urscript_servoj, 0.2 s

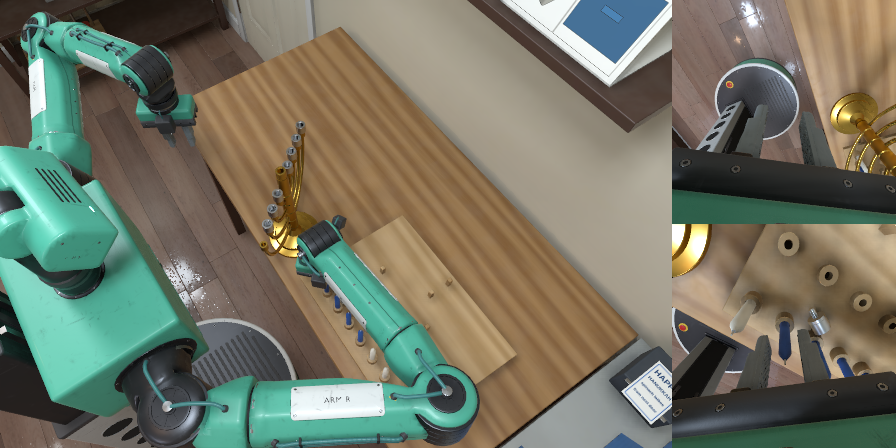R joints 91 37 -101 126 -96 81 -132, 427 -110 81, 0 0 -100, 66 -75 0, 28. L joints 107 72 -76 142 117 -104 130, 326 290 282, 0 0 -100, 83 -56 0, 34. Torso joints 628. Base. Camera 226 -487 1146, 26 40 -88, 81 -58 -3
servoj([1.5850, 0.6491, -1.7603, 2.2067, -1.6755, 1.4191, -2.2968]) # right
rq_move(189) # right
servoj([1.8594, 1.2630, -1.3193, 2.4709, 2.0460, -1.8168, 2.2602]) # left
rq_move(177) # left
set_torso([0.628])
set_base([0.000, 0.000, 0.0000])

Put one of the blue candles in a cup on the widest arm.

servoj([1.5804, 0.6508, -1.7638, 2.2063, -1.6831, 1.4156, -2.2977]) # right
servoj([1.8587, 1.2631, -1.3197, 2.4716, 2.0455, -1.8159, 2.2603]) # left
set_base([0.000, 0.000, 0.0003])
